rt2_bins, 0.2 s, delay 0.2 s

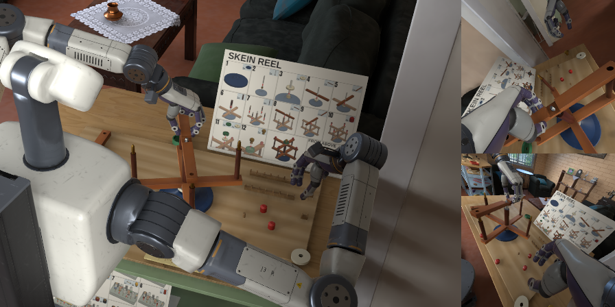R 456 -380 932, -21 27 -94, 79 62 0, 33, tips 15 23 125, 24 70 125, 6 70 125, -10 40 66, -21 39 60. L 520 -45 936, 1 0 -100, -53 85 -1, 20, tips 15 -30 124, 24 -65 125, 6 -65 124, -10 -43 56, -22 -42 51. Base. Camera -631 -614 1928, 72 28 -64, 40 -92 6

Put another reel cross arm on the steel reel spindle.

0 128 128 128 128 128 128 168 128 128 128 128 128 128 128 128 128 128 128 128 128 128 128 128 127 124 128 128 128 241 128 128 128 128 128 128 128 128 128 128 128 128 128 128 128 128 128 128
